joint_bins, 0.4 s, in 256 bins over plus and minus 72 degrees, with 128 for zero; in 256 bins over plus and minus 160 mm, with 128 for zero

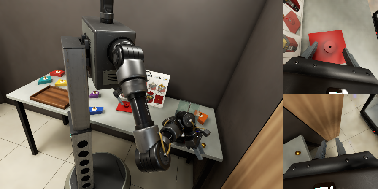R joints -5 51 -28 120 43 -92 55, 404 -511 192, 34 -52 -78, -84 -55 0, 32. L joints -3 56 -64 116 0 -24 -152, 272 212 57, 40 -53 -75, -80 -60 0, 83. Torso joints 910. Base. Camera -173 -840 841, 42 74 -52, 90 -42 13

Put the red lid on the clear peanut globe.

128 128 128 128 128 128 128 73 129 123 127 121 128 130 126 157 128 128 128 128
